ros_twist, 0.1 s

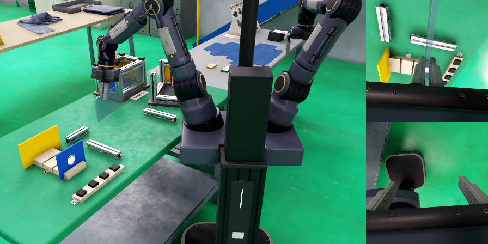R 333 -295 351, 0 0 -100, 0 -100 0, 110. L 121 566 224, -25 11 -96, -39 -92 0, 6. Base. Camera -1280 177 888, 87 3 -49, 4 -100 0

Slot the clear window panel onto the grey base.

right_twist: {linear: {x: 0.000, y: 0.000, z: 0.000}, angular: {x: 0.00, y: 0.00, z: 0.00}}
right_gripper: {position: 0.110}
left_twist: {linear: {x: 0.167, y: -0.158, z: 0.032}, angular: {x: 0.00, y: -0.03, z: 0.06}}
left_gripper: {position: 0.000}
cmd_vel: {linear: {x: 0.000, y: 0.000}, angular: {z: 0.00}}
